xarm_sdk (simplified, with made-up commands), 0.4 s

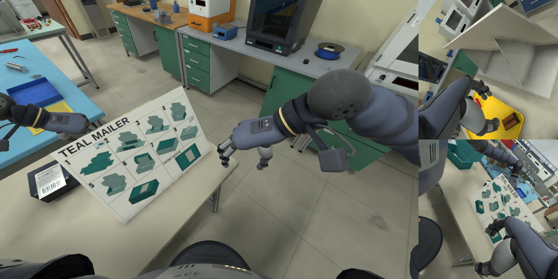R 331 -71 253, 0 0 -100, 14 99 0, 66, tips 15 6 125, 23 87 125, 7 87 125, -10 40 66, -21 39 59. L 461 443 149, 18 6 -98, -28 96 1, 48, tips 15 -15 124, 24 -79 125, 7 -78 125, -10 -40 66, -22 -39 59. Base. Head 2 50. Camera 127 3 586, 64 3 -77, 4 -100 0
right.set_servo_cartesian([331.0, -71.0, 252.8, -179.8, -0.2, 172.2])
right.set_gripper_position(584)
right.move_thumb(15.1, 6.0, 124.6)
right.move_index(23.5, 86.9, 125.3)
right.move_middle(6.7, 87.1, 125.0)
right.move_ring(-9.6, 39.9, 65.9)
right.move_little(-21.0, 39.3, 59.4)
left.set_servo_cartesian([460.9, 442.9, 149.3, 179.7, 11.1, -163.8])
left.set_gripper_position(428)
left.move_thumb(15.0, -15.0, 124.3)
left.move_index(23.5, -78.7, 125.3)
left.move_middle(6.6, -78.0, 125.2)
left.move_ring(-10.1, -39.9, 65.8)
left.move_little(-21.6, -38.6, 58.9)
base.move(0.0, 0.0, 0.0)
head.move(2.4, 50.5)

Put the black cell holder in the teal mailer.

right.set_servo_cartesian([331.1, -69.3, 253.5, -179.7, -0.2, 172.2])
right.move_thumb(15.1, 6.0, 124.2)
right.move_index(23.8, 87.4, 125.6)
right.move_middle(6.7, 87.2, 125.0)
right.move_ring(-9.7, 40.0, 65.7)
right.move_little(-21.6, 39.3, 59.6)
left.set_servo_cartesian([459.9, 443.9, 149.1, 179.8, 11.2, -163.8])
left.set_gripper_position(433)
left.move_thumb(14.8, -14.9, 124.7)
left.move_index(23.5, -79.3, 125.5)
left.move_little(-21.3, -38.6, 59.0)
base.move(0.0, 0.0, -1.4)
